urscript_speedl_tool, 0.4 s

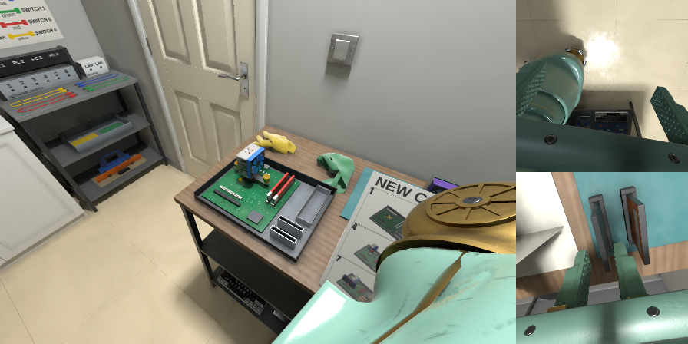R 572 430 211, -1 100 0, 58 0 82, 26. L -495 348 -306, -1 100 0, -66 -1 75, 110. Base. Head -41 43. Camera 566, 0 68 73, 100 0 0

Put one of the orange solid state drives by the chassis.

speedl(in_tool([0.000, -0.003, 0.085, 0.00, 0.00, 0.00]), a=5) # right
rq_move(203) # right
speedl(in_tool([0.000, 0.000, 0.000, 0.00, 0.00, 0.00]), a=5) # left
rq_move(0) # left
set_base([0.000, 0.000, 0.000])
set_head([0.00, 0.00])
